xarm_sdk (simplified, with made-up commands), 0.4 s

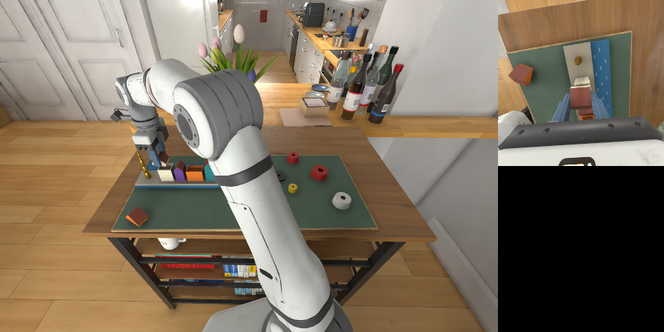R 582 270 119, 0 0 -100, 95 -32 0, 36. Base. Head -15 42. Camera 5 128 553, 72 -19 -67, -26 -97 0
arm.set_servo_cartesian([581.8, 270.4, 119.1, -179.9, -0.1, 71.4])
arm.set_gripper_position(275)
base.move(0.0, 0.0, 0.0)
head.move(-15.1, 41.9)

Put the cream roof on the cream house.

arm.set_servo_cartesian([585.3, 264.3, 107.6, -179.9, -0.1, 74.9])
arm.set_gripper_position(199)
base.move(0.1, 0.0, 0.0)
